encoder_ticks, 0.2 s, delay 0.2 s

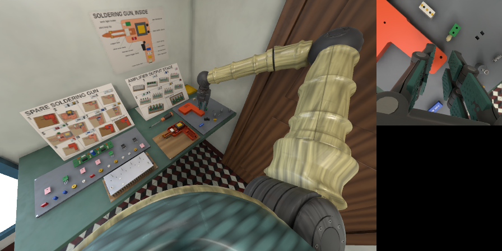R joints 131 57 31 108 -87 -62 -92, 716 -453 888, 13 -14 -98, -72 -69 0, 23. Torso joints 606. Base. Head -27 47. Camera 121 -37 1454, 61 -30 -73, -45 -89 0
3539,2693,2397,3276,1054,1347,1003,23,606,0,0,2048,1746,2582

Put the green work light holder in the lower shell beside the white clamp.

3521,2659,2364,3214,971,1339,1201,23,606,0,0,2048,1748,2581
